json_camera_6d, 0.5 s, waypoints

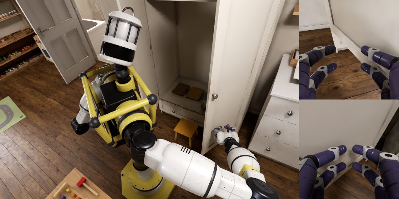R 619 265 1481, 20 -17 96, 98 -5 -21, 16, tips 29 -19 234, 29 22 234, -29 22 234, -29 -22 235. L -37 156 2058, 72 -14 68, 66 46 -59, 71, tips 29 46 234, 29 -51 235, -29 -51 235, -29 50 235. Camera 1881, -15 -71 -68
{"right": {"position": [0.619, 0.265, 1.481], "rotation": [-0.086, -0.984, -0.158, 0.975, -0.051, -0.214], "gripper": 0.016, "thumb": [0.029, -0.019, 0.234], "index": [0.029, 0.022, 0.234], "middle": [-0.029, 0.022, 0.234], "ring": [-0.029, -0.022, 0.235]}, "left": {"position": [-0.037, 0.156, 2.058], "rotation": [0.235, -0.874, -0.425, 0.656, 0.465, -0.595], "gripper": 0.071, "thumb": [0.029, 0.046, 0.234], "index": [0.029, -0.051, 0.235], "middle": [-0.029, -0.051, 0.235], "ring": [-0.029, 0.050, 0.235]}}

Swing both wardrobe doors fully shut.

{"right": {"position": [0.568, 0.212, 1.549], "rotation": [-0.051, -0.990, -0.134, 0.973, -0.019, -0.230], "gripper": 0.000, "thumb": [0.029, -0.010, 0.234], "index": [0.029, 0.012, 0.235], "middle": [-0.029, 0.012, 0.235], "ring": [-0.029, -0.013, 0.235]}, "left": {"position": [0.070, 0.164, 2.024], "rotation": [0.306, -0.884, -0.353, 0.626, 0.466, -0.625], "gripper": 0.052, "thumb": [0.029, 0.036, 0.235], "index": [0.029, -0.041, 0.235], "middle": [-0.029, -0.040, 0.235], "ring": [-0.029, 0.038, 0.235]}}
